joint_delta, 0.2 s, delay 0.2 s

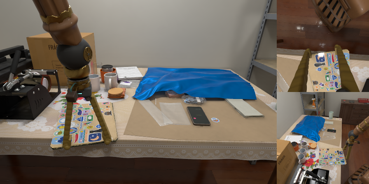R joints -25 16 141 -1 23 -31, 475 208 33, 1 0 -100, -84 54 -1, 116. Camera 244 -287 462, 64 65 -41, 72 -70 1

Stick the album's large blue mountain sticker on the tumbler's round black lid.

R426474494449525619460
